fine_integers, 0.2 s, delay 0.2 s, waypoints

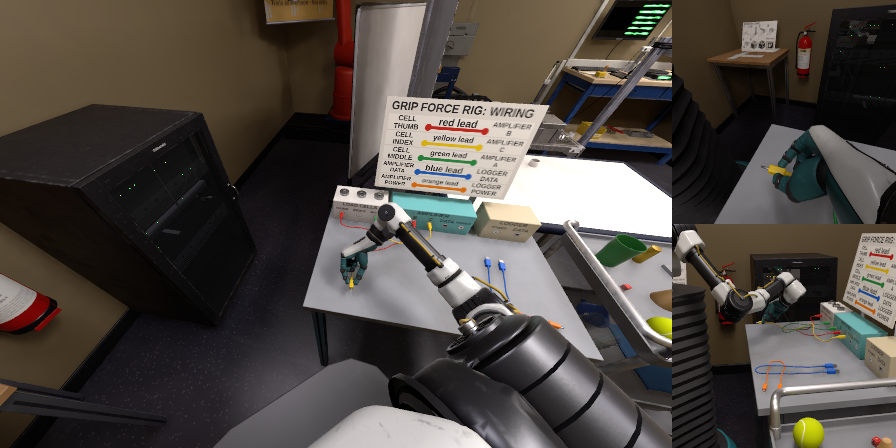R 346 -265 51, -50 35 -79, 62 78 -5, 0, tips 15 36 124, 16 59 125, 6 43 71, -10 40 62, -21 39 56. Base. Camera 67 -46 650, 61 -35 -71, -50 -87 0
34616,-26473,5148,-8461,-23538,-2274,0,1538,3641,12418,1571,5890,12508,630,4335,7069,-985,4008,6234,-2077,3941,5641,0,0,0

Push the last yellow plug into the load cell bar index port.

37108,-27972,6800,-11379,-22300,-2250,0,1572,4407,12170,1727,5074,12321,630,4335,6769,-985,4008,5934,-2000,3885,5506,-12,-21,-2
